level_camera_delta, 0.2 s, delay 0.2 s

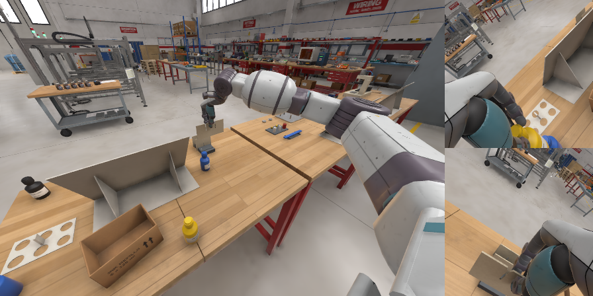R -67 338 717, 0 100 1, -56 -1 83, 0, tips 21 49 152, 30 67 154, 6 68 154. L -567 257 64, 0 100 0, 25 0 -97, 20, tips 22 -37 153, 30 -75 155, 5 -78 154. Base. Head -34 34. Camera 1413, 0 57 82, 100 0 0

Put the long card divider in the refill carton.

R543487420499497500501t502514495i499491497m500496498 L500499500500500500485t500484495i500506498m501509496 B500500500
